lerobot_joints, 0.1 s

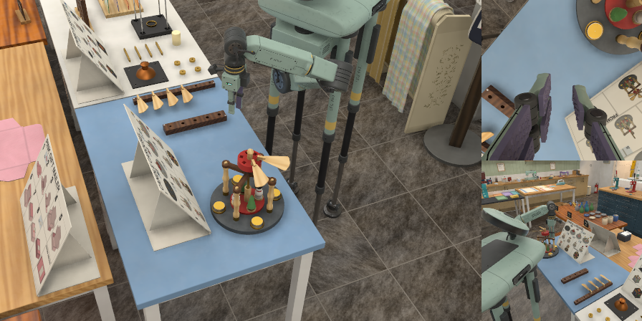R joints -63 122 60 98 50 111 24, 613 8 283, -2 -2 -100, 97 26 -2, 23. Torso joints 618. Base. Camera 1786 846 1430, -59 -41 -70, -58 81 2
{"j1.pos": -62.9, "j2.pos": 121.8, "j3.pos": 59.7, "j4.pos": 97.7, "j5.pos": 50.1, "j6.pos": 110.7, "j7.pos": 23.8, "grip.pos": 19, "t1.pos": 618.0, "forward.pos": 0.0, "left.pos": 0.0, "turn_left.pos": 0.0}

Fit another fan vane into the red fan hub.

{"j1.pos": -58.3, "j2.pos": 121.2, "j3.pos": 57.4, "j4.pos": 101.6, "j5.pos": 48.0, "j6.pos": 110.4, "j7.pos": 19.4, "grip.pos": 19, "t1.pos": 616.0, "forward.pos": 0.0, "left.pos": 0.1, "turn_left.pos": 0.0}
